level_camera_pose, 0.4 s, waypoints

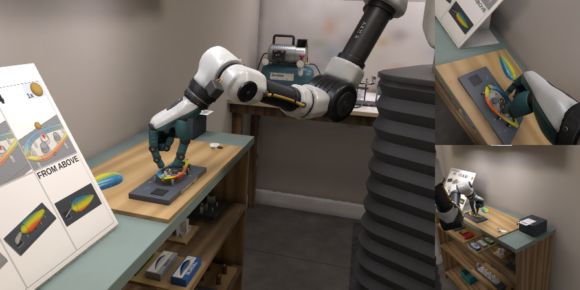R -93 298 872, 0 100 0, -100 0 -8, 7, tips 15 31 125, 16 62 126, 7 44 74, -10 40 66, -22 39 59. Base. Camera 352, 1 28 96, 100 -3 0
R477575468500600500400500492007t500500500i500500500m500500500r500500500l500500500 B500500500

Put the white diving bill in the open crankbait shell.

R479568473500600502400500494007
